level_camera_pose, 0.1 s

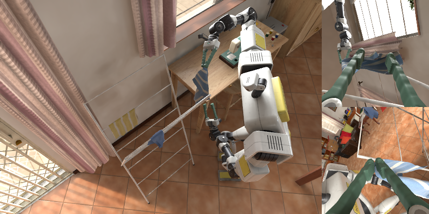R 233 1084 950, -33 40 -85, -56 65 52, 2. L 316 1525 930, -22 -66 72, -74 59 31, 50. Camera 2408, -3 85 52, 100 4 0
R558771487467540415444565552002 L579881483478434572426559531050

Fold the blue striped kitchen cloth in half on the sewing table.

R558771487467540414444565552000 L578881483478432569436564542050
